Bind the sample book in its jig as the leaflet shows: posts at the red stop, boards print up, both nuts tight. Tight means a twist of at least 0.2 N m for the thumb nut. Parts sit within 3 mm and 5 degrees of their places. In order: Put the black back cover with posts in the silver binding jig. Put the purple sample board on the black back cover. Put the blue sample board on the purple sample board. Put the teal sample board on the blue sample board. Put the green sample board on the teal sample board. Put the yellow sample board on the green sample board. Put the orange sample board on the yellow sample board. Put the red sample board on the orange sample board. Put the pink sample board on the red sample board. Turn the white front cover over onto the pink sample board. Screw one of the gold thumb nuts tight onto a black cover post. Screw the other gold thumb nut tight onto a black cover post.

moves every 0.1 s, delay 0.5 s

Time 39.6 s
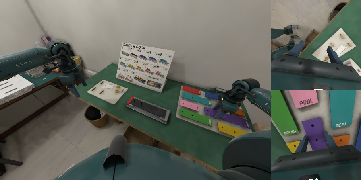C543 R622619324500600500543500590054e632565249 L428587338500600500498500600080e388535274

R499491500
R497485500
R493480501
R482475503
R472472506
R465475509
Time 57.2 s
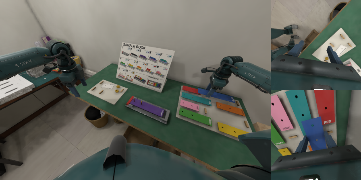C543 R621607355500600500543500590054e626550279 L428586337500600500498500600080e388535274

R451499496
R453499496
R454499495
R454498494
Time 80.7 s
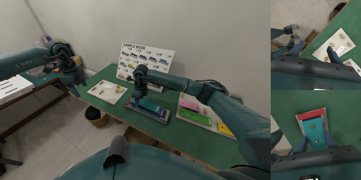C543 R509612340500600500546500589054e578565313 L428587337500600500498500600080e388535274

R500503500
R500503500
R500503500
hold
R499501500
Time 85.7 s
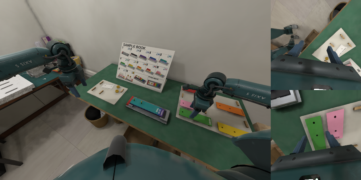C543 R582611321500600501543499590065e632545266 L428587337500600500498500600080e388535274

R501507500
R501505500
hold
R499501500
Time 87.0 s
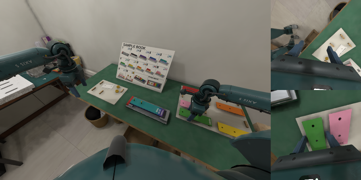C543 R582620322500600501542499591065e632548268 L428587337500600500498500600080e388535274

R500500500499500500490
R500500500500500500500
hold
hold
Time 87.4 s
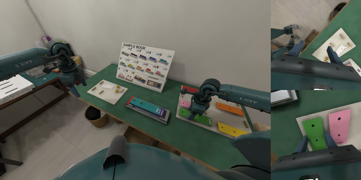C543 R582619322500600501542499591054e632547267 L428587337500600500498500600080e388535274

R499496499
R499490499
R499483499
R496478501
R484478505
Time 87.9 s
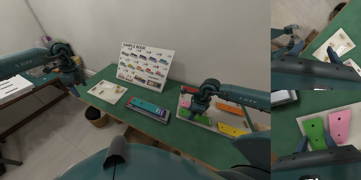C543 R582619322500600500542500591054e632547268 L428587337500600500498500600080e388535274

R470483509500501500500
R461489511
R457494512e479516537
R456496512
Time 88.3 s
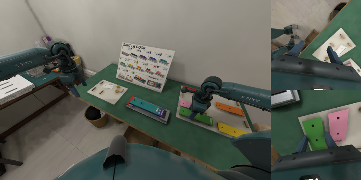C543 R582615321500600500542500591054e632546267 L428587337500600500498500600080e388535274

R456497512
R457497511
R457496511500501500500
R457494511
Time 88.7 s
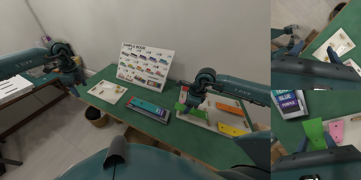C543 R570607325500600500543500590054e628551276 L428587338500600500498500600080e388535274

R457494510
R456494510
R456495510
R457495510501501501500
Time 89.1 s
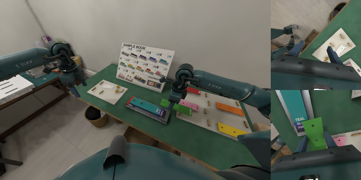C543 R551606330500600500543500590054e615558292 L428587337500600500498500600080e388535274

R461496509
R468498508e472492514
R474500506e478488512
R482503505
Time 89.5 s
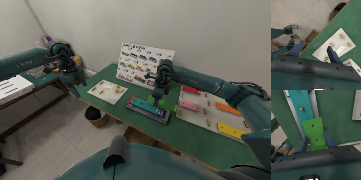C543 R532603334500600500544500590054e599561305 L428587337500600500498500600080e388535274

R488507504
R494509503
R498509501
R500508500
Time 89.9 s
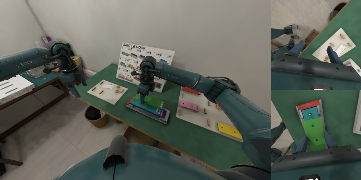C543 R514602338500600500545500590054e584560313 L428587337500600500498500600080e388535274

R501507500
R501505500
R500503500
hold
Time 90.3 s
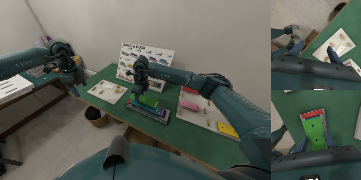C543 R508604340499600501545500590054e578559314 L428586337500600500498500600080e388535274

R500500500
hold
hold
R500500500499501500500
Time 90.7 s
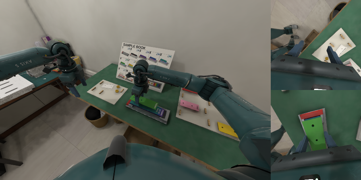C543 R509607340499600501545500590054e579561314 L428586337500600500498500600080e388535274

R500502500
R501504500
R501507500
R501507500
R500506500
R500504500
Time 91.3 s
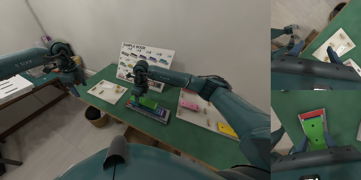C543 R509607340499600500545500589054e579561314 L428586337500600500498500600080e388535274

hold
R501503499
R501503499500500499500
hold
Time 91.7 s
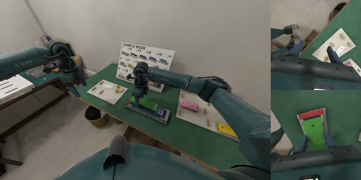C543 R509610340499600500545500589054e579562314 L428586337500600500498500600080e388535274

hold
R500501499
hold
R500500499
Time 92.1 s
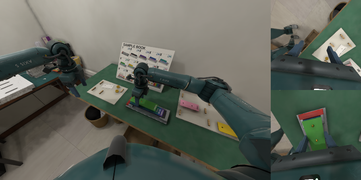C543 R509610340499600500545500589054e579562314 L428586338500600500498500600080e388535274

R499499499
R499500500
hold
R500501500
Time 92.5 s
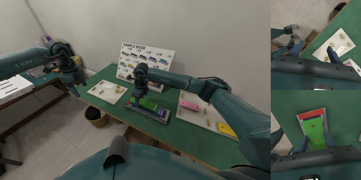C543 R509610339499600500545500589054e579562314 L428586338500600500498500600080e388535274

R501502500
hold
hold
hold
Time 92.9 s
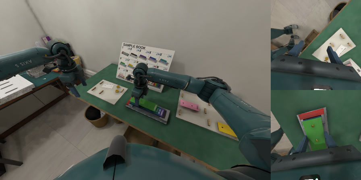C543 R509610339500600500545500589054e579562314 L428586337500600500498500600080e388535274

R500501500
R499503500
R500505500
R500505500
R500504500
R500503499
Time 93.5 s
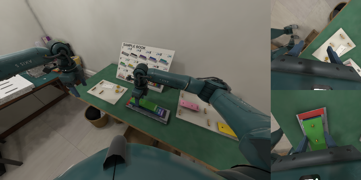C543 R509611339500600500545500589054e579562313 L428586337500600500498500600080e388535274

hold
R500500500
hold
hold
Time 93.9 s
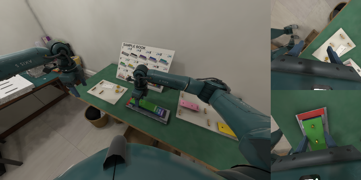C543 R509613339500600500545500589054e579563313 L428586337500600500498500600080e388535274

R500500500500500500514
R500500500500500500512
hold
hold
hold
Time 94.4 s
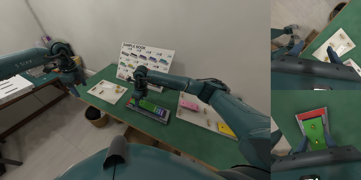C543 R509613339500600500545500589054e579563313 L428586337500600500498500600080e388535274

hold
R500495500
R501490500
R501481500
R503475499
R516477494
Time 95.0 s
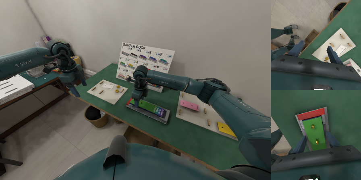C543 R509613339500600500545500589066e579563313 L428586337500600500498500600080e388535274

R531484489
R540492486
R542498485
R544501483
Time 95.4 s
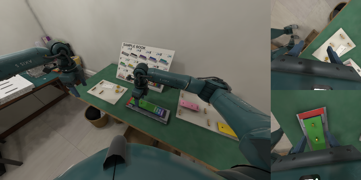C543 R509609339500600500545500589066e579561314 L428586337500600500498500600080e388535274

R544501482500499500500
R545500483
R546499484
R545500484
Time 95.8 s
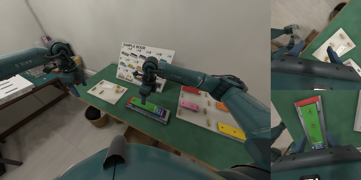C543 R521601335500600501545500589066e590558310 L428586337500600500498500600080e388535274

R544500483
R545500483
R547500484
R548500484499499500500
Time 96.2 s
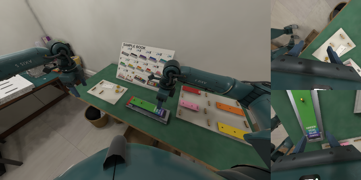C543 R540601328499600501544499590066e609556299 L428586337500600500498500600080e388535274

R547500483
R546501484
R545502485
R547500484
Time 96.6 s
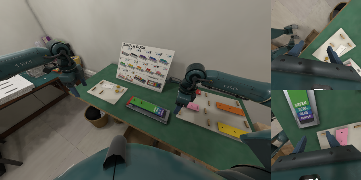C543 R561601321499600501544499590066e625550281 L428586337500600500498500600080e388535274

R548498483
R548498482e499479458
R547501481
R544502481500499499500
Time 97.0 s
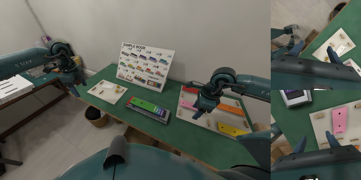C543 R581601314499600500544500590066e634540260 L428586337500600500498500600080e388535274

R541501482
R535503486
R528507490e498498488
R518512495
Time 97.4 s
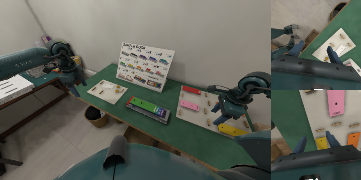C543 R600601308499600500544500590066e636529241 L428586337500600500498500600080e388535274

R509516498
R502516499
R500512500
R500507500
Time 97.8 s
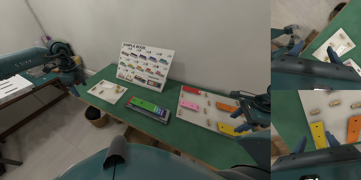C543 R616600301500600500544500590066e630521230 L425585341500600500499500600080e385534278

R500504500
R500502500
hold
hold
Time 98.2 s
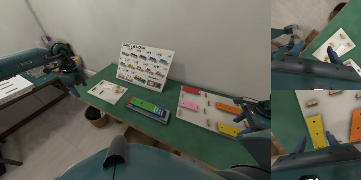C543 R626609298500600500543500590066e634524229 L428587338500600500498500600080e388535274

R500503501
R500508502
R500512503
R500513503
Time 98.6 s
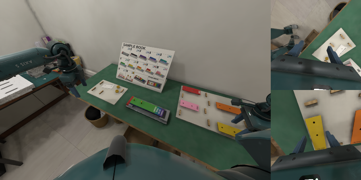C543 R626611298500600500543500590066e634524230 L428587337500600500498500600080e388535274

R500512501
R499510500
R500507500
R500505500
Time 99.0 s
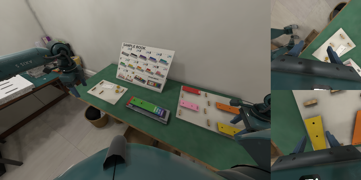C543 R626613298500600500543500590066e634524231 L428587338500600500498500600080e388535274

hold
hold
hold
R500500500500499500460
